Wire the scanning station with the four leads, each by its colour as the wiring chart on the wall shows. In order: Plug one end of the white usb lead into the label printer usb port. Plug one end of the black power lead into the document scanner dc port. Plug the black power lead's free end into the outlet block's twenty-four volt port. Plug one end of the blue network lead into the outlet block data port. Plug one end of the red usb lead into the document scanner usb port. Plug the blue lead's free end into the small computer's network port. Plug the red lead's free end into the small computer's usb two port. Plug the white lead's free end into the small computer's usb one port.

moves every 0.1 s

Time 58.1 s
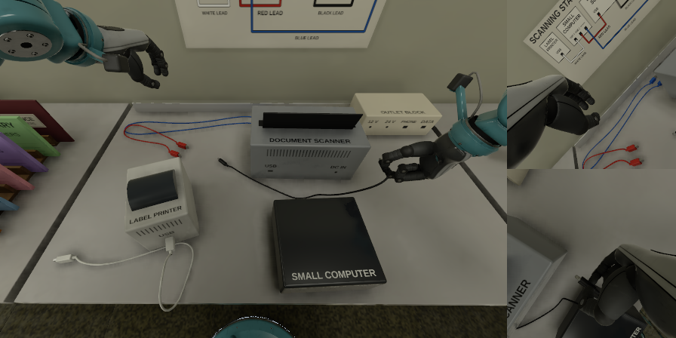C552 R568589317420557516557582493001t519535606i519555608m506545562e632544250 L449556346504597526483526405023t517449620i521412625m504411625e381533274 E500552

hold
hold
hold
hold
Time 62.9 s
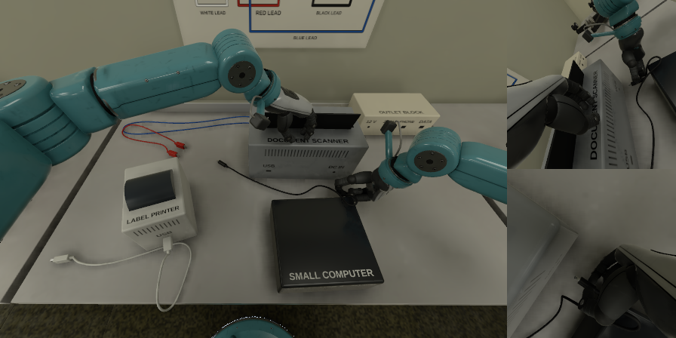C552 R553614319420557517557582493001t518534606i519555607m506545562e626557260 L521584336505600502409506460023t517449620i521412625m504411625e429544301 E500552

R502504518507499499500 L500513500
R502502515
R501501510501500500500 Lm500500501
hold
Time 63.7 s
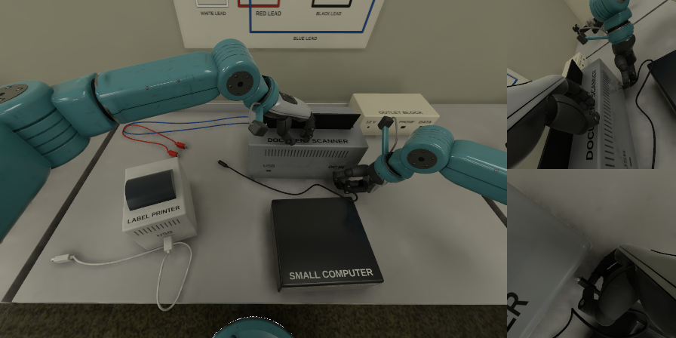C552 R553615326420556521558582501001t518534606i519555607m506545562e624559262 L522586336508600503409508460021t518449620i521412626m504412625e428545301 E500552

R501501501
Lt500501501i500498499
R501501501 Li500497498
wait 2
Lt499500500i500501501
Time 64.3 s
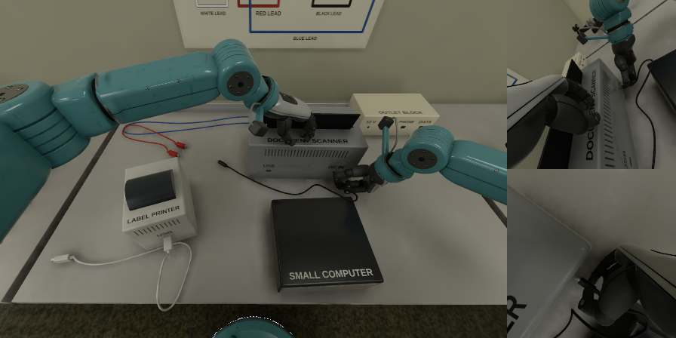C552 R554615326420556521558582501001t518534606i519555607m506545562e624559262 L522586336507600503409508460023t518449620i521410624m504412624e428545301 E500552

Lt499499499
Lt499497497i500502501
R500501502 Lt499498498
R500500503501501500500 Lt499500500i500502500
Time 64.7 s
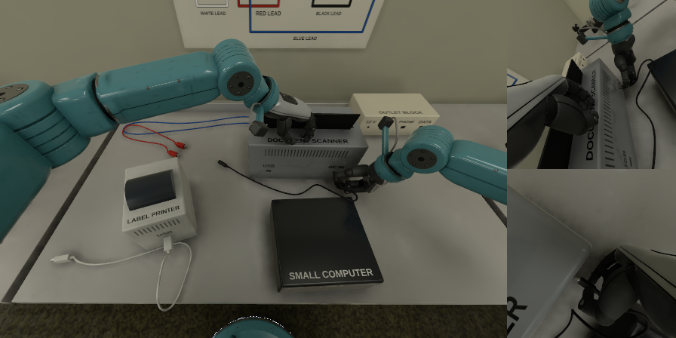C552 R554615327420556521558582501001t518534606i519555607m506545562e624559262 L522586336507600504409508460020t517447618i521411625m504412624e428545301 E500552

R500501501500500500500 L500501501500500500500t500502502i500503501
Li500504501
hold
Li500500499
Li500499499
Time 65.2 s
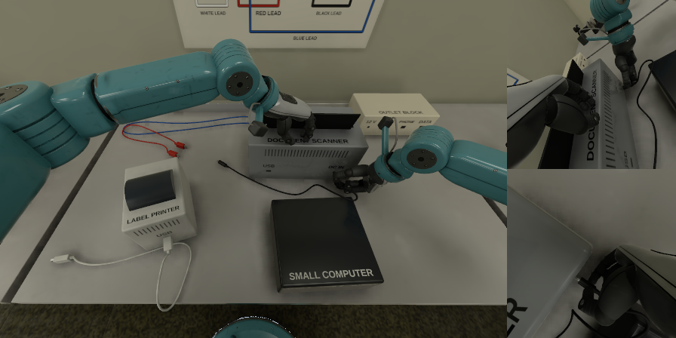C552 R553616327420556521558582501001t518534606i519555607m506545562e624559262 L522586336508600504409509460021t517449620i521414625m504413625e428545301 E500552

R500500500 Li500497499
R500500501 Li500498500
R500499503
R500499505
R500500505 Li500501500
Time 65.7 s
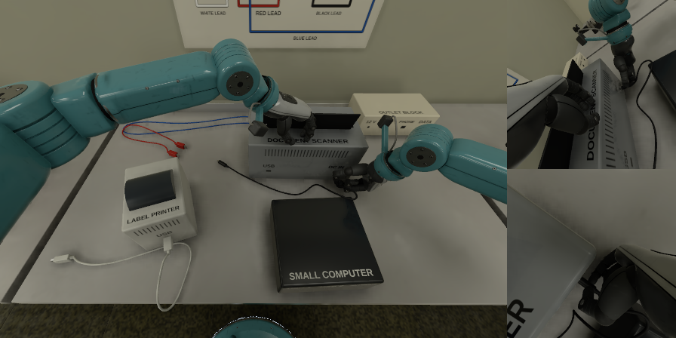C552 R553615327420556521558582501001t518534606i519555607m506545562e624559262 L522586336508600504409508460022t517449620i521411625m504413625e428545301 E500552

R500500505t501508497i502490493
R500500505t501510496i502489491
Rt501512495i503487490
R501500504t501513494i503486489
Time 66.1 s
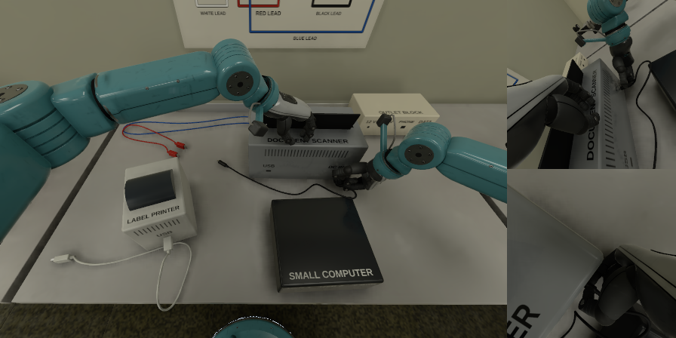C552 R553615328420556520558582501001t518535606i519555607m506545562e623559263 L522586336507600504409508460022t517449620i521412625m504412625e428545301 E500552

Rt502515493i504484488
Rt502516492i504484487
hold
hold
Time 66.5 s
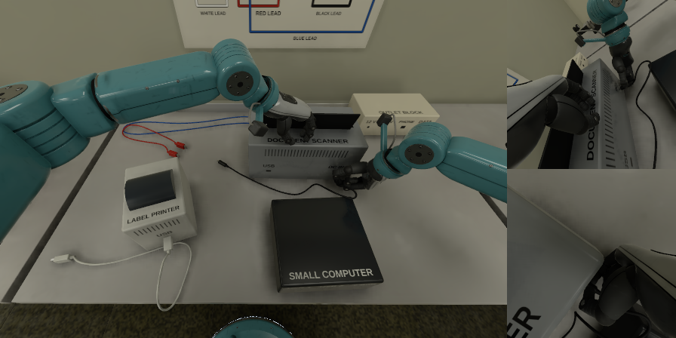C552 R554615329420556521558582501000t517535606i519555607m506545562e623559263 L522586336507600504409508460022t517449620i521412625m504412625e428545301 E500552

R500499504 L500503500
R500499506 L500505500
R500499508 L500507500
R500499509 L500508500
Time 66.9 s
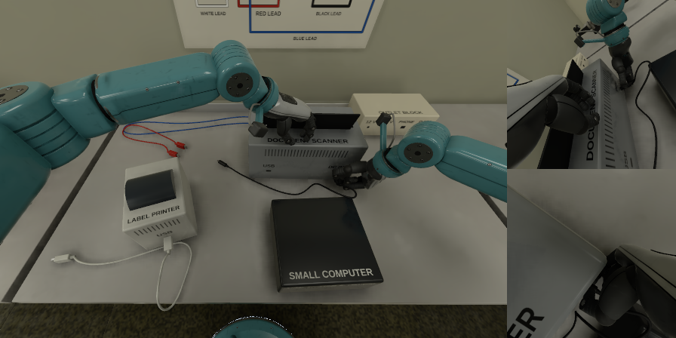C552 R554615330420556520558582501000t517535606i519555607m506545562e623559264 L522586336508600504409509460022t517449620i521412625m504413625e428545301 E500552

R500499509 Lt501501500
R500499509 Lt502500499
Lt503499498
R501498507 Lt503497497
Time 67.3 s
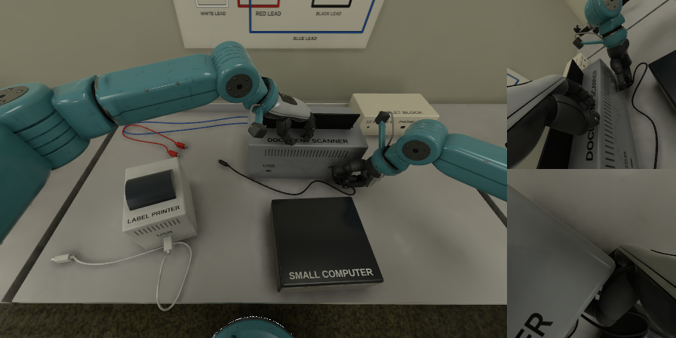C552 R554615331420556520558582501000t516535606i519555607m506545562e622560265 L522586336509600505409510460021t518449619i521412625m504413624e428546301 E500552

Lt501499500
R501498507501501500500 Lt499501502i500500501
Lt498502503
Rt504515494
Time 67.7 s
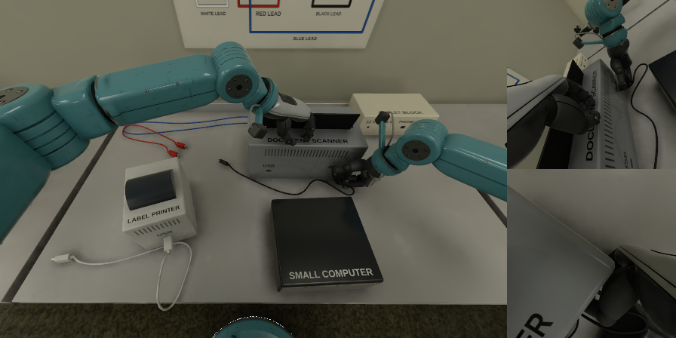C552 R554615331420556521558582500000t516535606i519556607m506545562e622560265 L522586336509599505409510460021t519449620i521412626m504413625e428546301 E500552

hold
Lt498502500i500499500
Lt497502500
R500499506 Lt496502499i501499499
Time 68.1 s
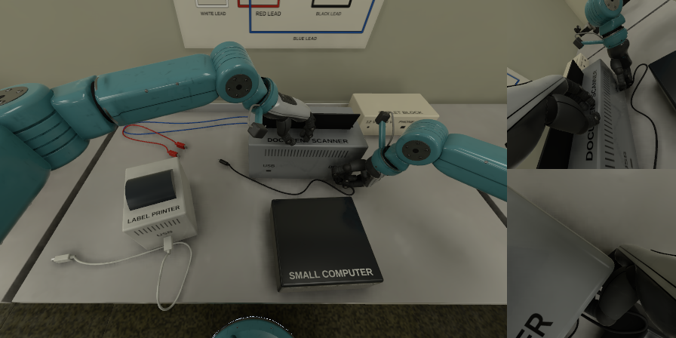C552 R554615331420556521558582500000t516535606i519556607m506545562e622560265 L522586336509600505409510460021t518449620i521412626m504413625e428546301 E500552

R500499504 L500508501t497501499
R500499502 Lt499500498i501498498
R500499500 L500509500t501498498i500499499
R500499498 Lt502500501i499500500
